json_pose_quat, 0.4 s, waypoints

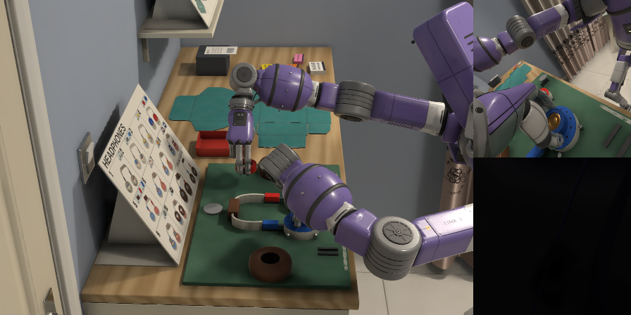R 661 -120 85, 0 4 -100, 5 100 4, 47, tips 15 14 124, 24 77 125, 6 76 125, -10 43 56. L 517 63 58, -1 -3 -100, 29 96 -3, 48, tips 15 -16 124, 23 -79 125, 6 -78 126, -10 -43 56. Base. Camera 537 1467 988, 8 -87 -48, -100 -8 -3
{"right": {"position": [0.661, -0.120, 0.085], "rotation": [0.000, -0.026, -0.999, -0.020], "gripper": 0.047, "thumb": [0.015, 0.014, 0.124], "index": [0.024, 0.077, 0.125], "middle": [0.006, 0.076, 0.125], "ring": [-0.010, 0.043, 0.056]}, "left": {"position": [0.517, 0.063, 0.058], "rotation": [0.002, -0.147, -0.989, 0.017], "gripper": 0.048, "thumb": [0.015, -0.016, 0.124], "index": [0.023, -0.079, 0.125], "middle": [0.006, -0.078, 0.126], "ring": [-0.010, -0.043, 0.056]}, "base": [0.000, 0.000, 0.000]}

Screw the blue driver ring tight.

{"right": {"position": [0.660, -0.120, 0.086], "rotation": [0.001, -0.032, -0.999, -0.020], "gripper": 0.032, "thumb": [0.015, 0.030, 0.122], "index": [0.023, 0.069, 0.124], "middle": [0.006, 0.069, 0.123], "ring": [-0.010, 0.042, 0.056]}, "left": {"position": [0.516, 0.064, 0.057], "rotation": [0.004, -0.143, -0.989, 0.020], "gripper": 0.055, "thumb": [0.014, -0.012, 0.124], "index": [0.023, -0.083, 0.125], "middle": [0.006, -0.082, 0.126], "ring": [-0.010, -0.042, 0.056]}}
